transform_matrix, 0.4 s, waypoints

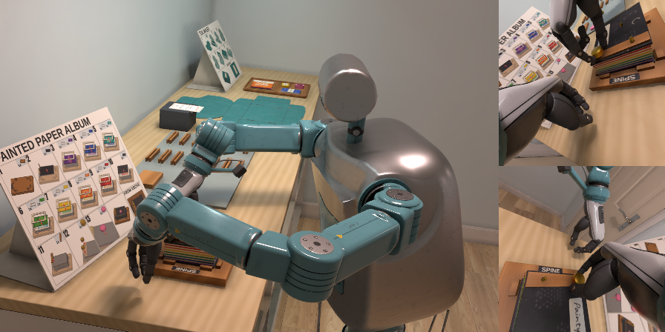R 544 96 88, 0 0 -100, 80 59 0, 13, tips 16 27 124, 15 65 125, 7 45 70. L 614 197 48, 0 0 -100, -36 93 -1, 10, tips 15 -34 125, 21 -59 125, 4 -59 125. Base. Camera 641 1315 717, -18 -92 -35, -98 16 9
right matrix: -0.594 0.804 0.005 0.544 0.804 0.594 0.000 0.096 -0.003 0.004 -1.000 0.088; gripper: 0.013; thumb: 0.016 0.027 0.124; index: 0.015 0.065 0.125; middle: 0.007 0.045 0.070
left matrix: -0.933 -0.359 0.003 0.614 -0.359 0.933 -0.004 0.197 -0.001 -0.005 -1.000 0.048; gripper: 0.010; thumb: 0.015 -0.034 0.125; index: 0.021 -0.059 0.125; middle: 0.004 -0.059 0.125
base: 0.000 0.000 0.000

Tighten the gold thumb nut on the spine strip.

right matrix: -0.594 0.805 0.005 0.544 0.805 0.594 -0.001 0.096 -0.003 0.003 -1.000 0.088; gripper: 0.008; thumb: -0.001 0.032 0.124; index: 0.031 0.061 0.125; middle: 0.007 0.045 0.069
left matrix: -0.933 -0.359 0.003 0.614 -0.359 0.933 -0.004 0.198 -0.001 -0.005 -1.000 0.047; thumb: 0.015 -0.033 0.124; middle: 0.005 -0.060 0.125
base: 0.000 -0.001 0.000
